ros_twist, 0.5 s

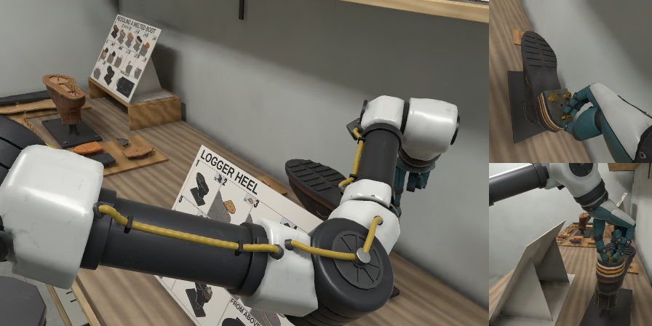R 471 -636 237, 0 0 -100, 99 -15 0, 11, tips 14 34 124, 24 60 125, 6 60 125, -10 40 61, -21 39 55. Base. Camera -270 -427 658, 89 9 -44, 12 -99 4

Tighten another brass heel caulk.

twist: {linear: {x: 0.001, y: -0.001, z: 0.001}, angular: {x: 0.00, y: 0.01, z: -1.69}}
gripper: {position: 0.000}
thumb: {thumb_x: 0.001, thumb_y: 0.003, thumb_z: 0.000}
index: {index_x: 0.000, index_y: 0.000, index_z: 0.000}
middle: {middle_x: 0.000, middle_y: -0.002, middle_z: -0.002}
ring: {ring_x: 0.000, ring_y: 0.002, ring_z: -0.008}
little: {little_x: -0.001, little_y: 0.001, little_z: -0.006}
cmd_vel: {linear: {x: 0.000, y: 0.000}, angular: {z: 0.000}}
